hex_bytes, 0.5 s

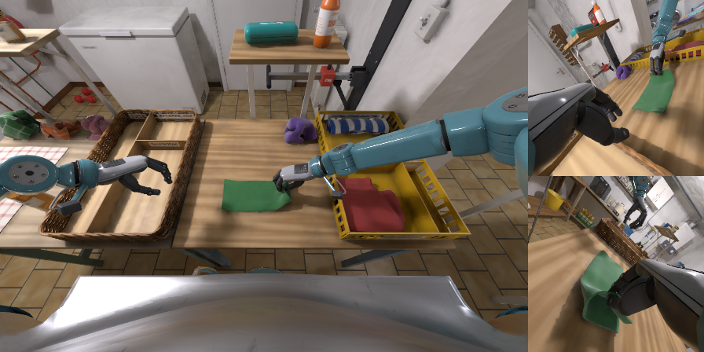R 67 534 292, -24 97 3, -97 -24 11, 0, tips 15 41 123, 21 56 125, 4 55 124. L -286 427 243, 34 94 -2, -57 19 -80, 26, tips 15 -27 125, 21 -67 126, 4 -67 126. Base. Head 0 57. Camera 581, 0 84 54, 100 0 0

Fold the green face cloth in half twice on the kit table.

839A4E5FA8A78127B8FFF7FF80E7FF7FE7F47F97FF7F47F98008B878F83985B78FBB6800800800800800800800800800800800800800800
